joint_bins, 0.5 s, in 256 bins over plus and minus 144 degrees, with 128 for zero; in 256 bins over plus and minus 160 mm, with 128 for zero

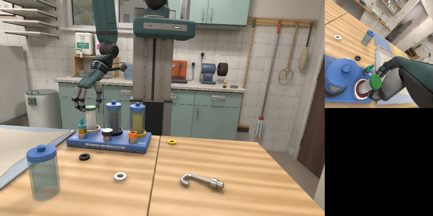R joints 36 69 119 -45 0, 418 -241 128, 0 0 -100, 81 -59 0, 51, tips 15 14 125, 21 79 125, 4 80 125. Torso joints 980. Base. Camera 1137 -35 325, -96 9 -26, 8 100 5

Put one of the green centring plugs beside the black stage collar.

128 128 128 128 128 54 129 136 127 128 123 127 128 126 128 128 128 128 128
